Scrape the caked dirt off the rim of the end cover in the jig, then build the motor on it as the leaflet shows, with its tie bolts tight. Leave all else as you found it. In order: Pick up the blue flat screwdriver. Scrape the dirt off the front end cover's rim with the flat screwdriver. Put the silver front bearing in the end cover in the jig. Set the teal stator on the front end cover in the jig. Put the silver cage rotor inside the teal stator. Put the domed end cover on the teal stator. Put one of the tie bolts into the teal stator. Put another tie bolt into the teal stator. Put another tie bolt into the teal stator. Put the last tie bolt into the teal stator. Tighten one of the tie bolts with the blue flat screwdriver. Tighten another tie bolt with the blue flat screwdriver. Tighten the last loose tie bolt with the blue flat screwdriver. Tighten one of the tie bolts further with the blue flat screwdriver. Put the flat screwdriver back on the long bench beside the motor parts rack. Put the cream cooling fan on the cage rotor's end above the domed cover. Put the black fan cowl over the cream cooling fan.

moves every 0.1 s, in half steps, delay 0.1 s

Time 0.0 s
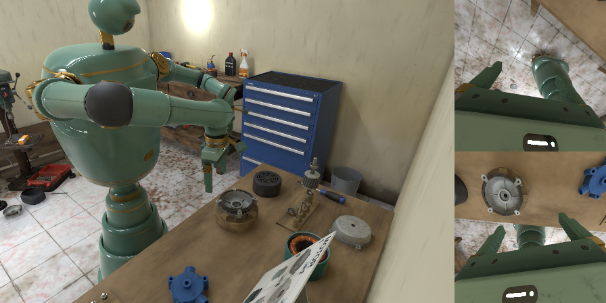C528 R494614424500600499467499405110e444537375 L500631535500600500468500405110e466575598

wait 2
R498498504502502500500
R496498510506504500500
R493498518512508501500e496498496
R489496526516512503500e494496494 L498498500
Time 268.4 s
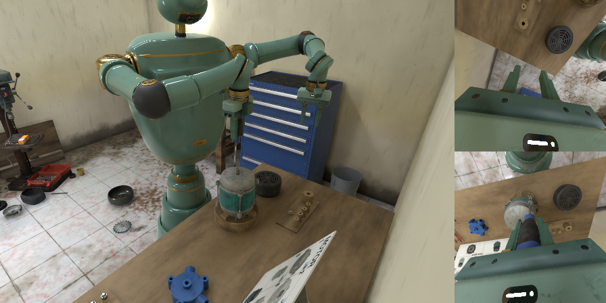C528 R509589454500600500539500592029e457546407 L579590483500600500409500541040e584525555

R500500507500386500500
R498500506500384500500
R498500506500382500500e506530509
R498500506500384500500e502512504
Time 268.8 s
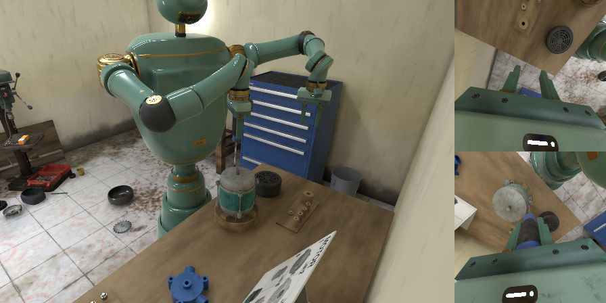C528 R510589455500600500453499588029e458555409 L579590483500600500409500541040e584525555

R495500506500392500500e500500500
R495502504500434500500e498502499
R497506500500486500500
R500506497502546501500
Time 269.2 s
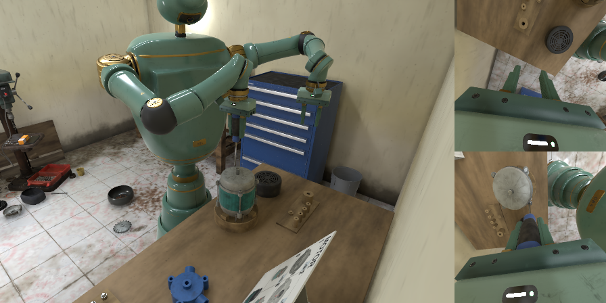C528 R509590456500600500416500554029e458556409 L579590484500600500409500541040e584525555

R501506496502594501500
R502506494499616502500
R499506494499620502500e496456492
R499506494499622502500
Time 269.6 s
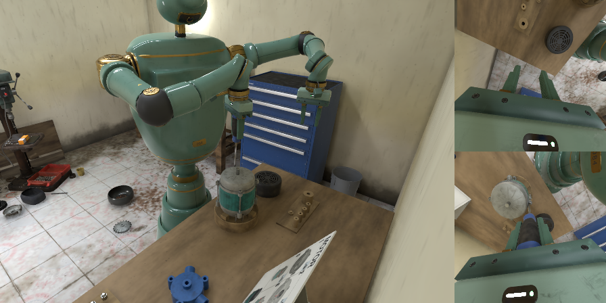C528 R510590455501600501479499598029e457547407 L579590484500600500409500541040e584525555

R497506493500620503500
R496506495500620503500
R495506496500620503500
R495506496500620503500e496466499
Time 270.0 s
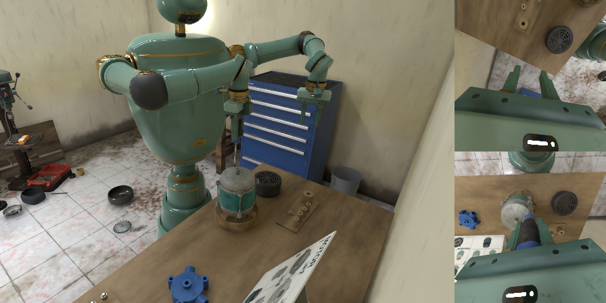C528 R509590454502600501563498577029e455535406 L579590483500600500409500541040e584525555

R492506497500622503500
R492506497500620503500
R493506500500620503500
R493506503500620503500e501452513
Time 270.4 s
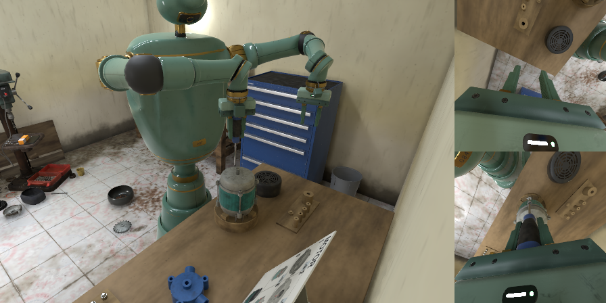C528 R508590454502600501600498499029e454526406 L579590483500600500409500541040e584525555

R493506503500622503500
R493506503500620503500
R495506504500620503500
R495506506499620502500
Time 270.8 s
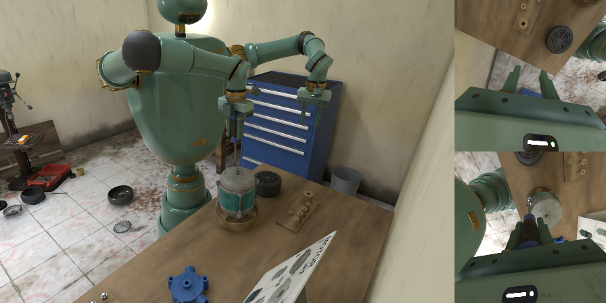C528 R508590454501600500561499421029e453514410 L579590484500600500409500541040e584525555

R495506506499620502500
R496506505500618503500
R499506504502618501500
R499506504502620501500
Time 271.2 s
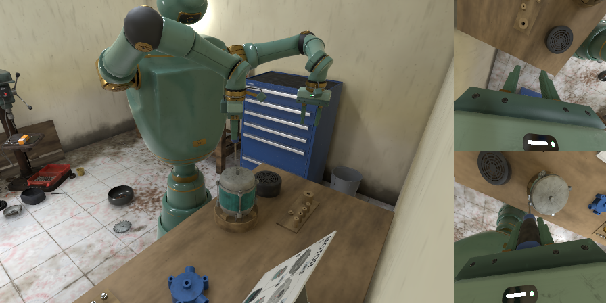C528 R508590455500600499487500401029e454506415 L579590484500600500409500541040e584525555

R501506506499620502500
R502506504499622502500
R503506502499622502500e511478533
R503506502500618500500e509492519
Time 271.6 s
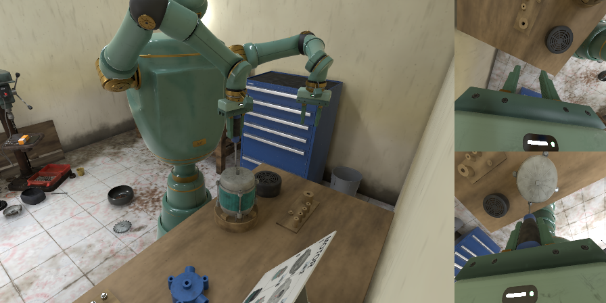C528 R509590456499600499409499458029e456494427 L579590484500600500409500541040e584525555

R503506500500620500500
R504506498502618501500
R504506498499612502500e512476548
R502506501497572500500
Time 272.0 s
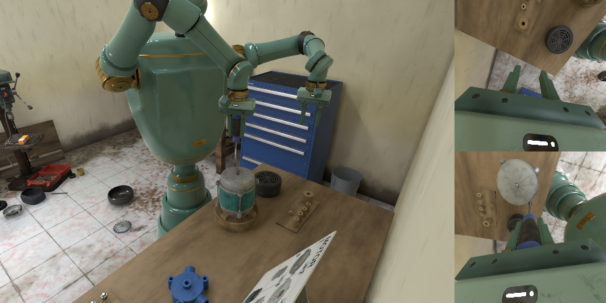C528 R509590455499600501406499534029e457491432 L579590483500600500409500541040e584525555

R498506499
R498506499500506500500
hold
hold
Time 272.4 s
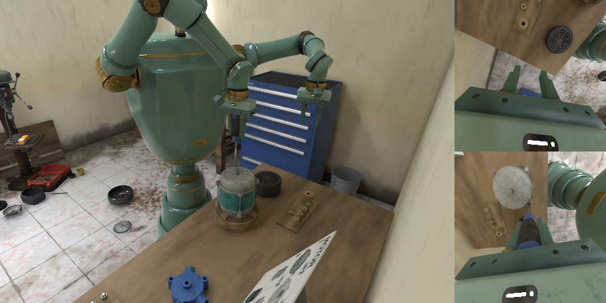C528 R509590456500600500415499552029e457488437 L579590484500600500409500541040e584525555

R498502499
R499498502500494500500
R496496502500452500500
R493496503500406500500
